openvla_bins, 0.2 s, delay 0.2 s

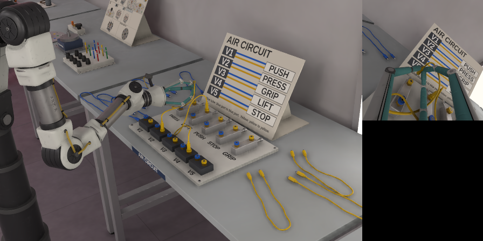R 44 -124 1886, 82 -21 54, 57 22 -79, 5, tips 0 -12 199, 5 6 197, -4 6 197. Base. Camera 902, -7 -88 -48

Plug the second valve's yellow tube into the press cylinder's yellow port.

128 128 128 128 128 128 20 128 128 128 128 128 128 128 128 128 128 128 128
